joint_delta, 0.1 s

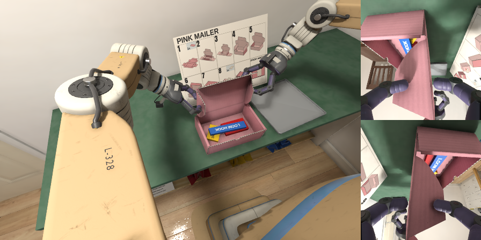R joints 82 17 -97 44 -60 47 -60, 480 -97 154, -15 74 -66, -99 -12 10, 36, tips 0 -27 130, 0 26 131. L joints 83 14 -102 40 -58 52 -60, 484 92 150, -17 -74 -65, 99 -14 -9, 35, tips 0 26 130, 0 -26 129. Torso joints 554. Base. Camera 128 240 610, 55 -11 -83, -30 -95 -7

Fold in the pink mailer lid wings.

R490504544536494444525501i500501500 L493502542526489449516501i500499500 B500500500
